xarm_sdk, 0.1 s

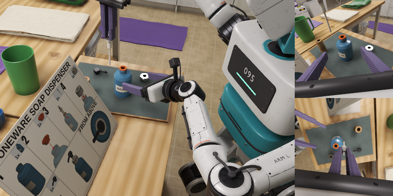R 466 -329 272, 1 0 -100, 67 -74 1, 12. L 388 -236 133, 32 -84 -44, -94 -34 -4, 100. Base. Camera 645 520 810, -26 -68 -69, -95 31 6
right.set_servo_cartesian([465.5, -328.6, 272.4, 179.4, -0.4, 41.9])
right.set_gripper_position(80)
left.set_servo_cartesian([387.8, -235.9, 132.7, -174.8, -64.0, -74.7])
left.set_gripper_position(661)
base.move(0.0, 0.0, 0.0)

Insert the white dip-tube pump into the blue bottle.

right.set_servo_cartesian([432.2, -324.6, 273.1, 180.0, 0.0, 41.8])
right.set_gripper_position(3)
left.set_servo_cartesian([394.0, -260.6, 102.6, -178.7, -65.9, -70.3])
base.move(-0.1, 0.0, 0.0)
